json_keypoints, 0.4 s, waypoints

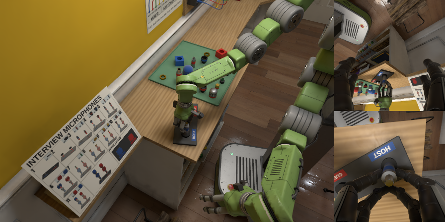R 490 163 71, 0 0 -100, 37 93 0, 18, tips 19 -17 146, 18 17 146, -18 4 146, -18 -6 146. L 304 503 181, 26 -43 -87, 85 52 0, 126, tips 18 74 147, 18 -74 147, -18 -74 147, -18 74 147. Base. Camera 435 830 946, 12 -64 -76, -98 -20 0
{"right": {"points": [489.7, 162.6, 190.9, 482.7, 145.2, 70.8, 496.8, 180.9, 70.9], "thumb": [18.7, -17.2, 146.1], "index": [18.4, 17.2, 145.9], "middle": [-18.4, 3.9, 146.2], "ring": [-18.4, -6.2, 146.0]}, "left": {"points": [272.1, 554.0, 285.0, 366.0, 541.2, 181.3, 241.6, 464.6, 181.0], "thumb": [18.4, 74.0, 146.6], "index": [18.4, -74.1, 146.5], "middle": [-18.4, -74.1, 146.5], "ring": [-18.4, 74.1, 146.5]}, "base": [0.0, 0.0, 0.000]}

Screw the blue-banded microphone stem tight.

{"right": {"points": [486.4, 157.7, 188.9, 478.9, 149.1, 68.8, 493.8, 167.1, 68.9], "thumb": [18.8, 0.7, 138.3], "index": [17.4, -7.9, 134.9], "middle": [-18.4, -21.1, 131.2], "ring": [-18.4, 18.1, 132.0]}, "left": {"points": [272.1, 553.8, 285.1, 366.0, 541.1, 181.3, 241.6, 464.5, 181.0]}, "base": [0.1, 0.1, 0.000]}
